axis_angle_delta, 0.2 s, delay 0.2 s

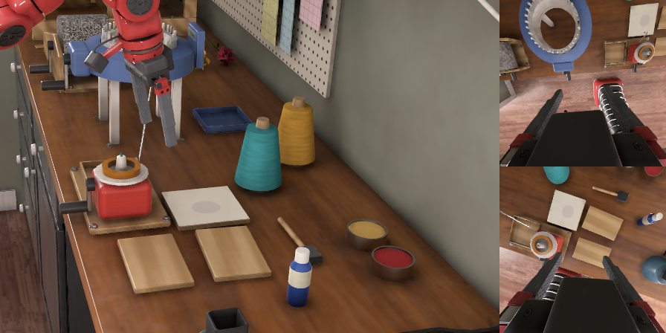R 680 -99 240, 21 11 -97, 23 -97 -6, 80. L 609 372 403, 0 0 -100, 0 -100 0, 80. Camera 385 -1283 756, 33 84 -43, 94 -33 7

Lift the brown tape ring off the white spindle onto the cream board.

right position: -3.1 9.9 -5.4; rotation: 0.15 -0.83 0.54 13.4
left position: 0.0 0.1 0.0; rotation: 0.01 -0.94 -0.35 0.1
